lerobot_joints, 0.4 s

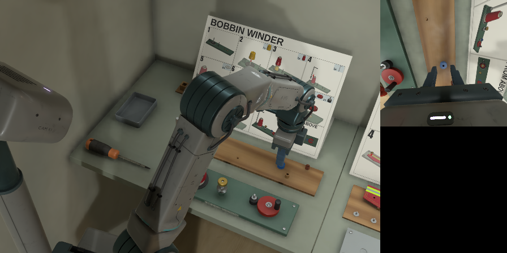R joints 36 21 9 105 -4 54 -106, 477 -229 51, 0 0 -100, 99 -16 0, 34. Torso joints 356. Base. Camera -419 -249 1046, 66 21 -72, 31 -95 1
{"j1.pos": 35.9, "j2.pos": 20.9, "j3.pos": 8.8, "j4.pos": 105.0, "j5.pos": -3.9, "j6.pos": 54.4, "j7.pos": -106.3, "grip.pos": 31, "t1.pos": 355.8, "forward.pos": 0.0, "left.pos": 0.0, "turn_left.pos": 0.0}

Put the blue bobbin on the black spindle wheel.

{"j1.pos": 35.8, "j2.pos": 21.6, "j3.pos": 8.7, "j4.pos": 105.7, "j5.pos": -4.0, "j6.pos": 52.9, "j7.pos": -106.2, "grip.pos": 31, "t1.pos": 355.8, "forward.pos": 0.1, "left.pos": 0.0, "turn_left.pos": 0.0}
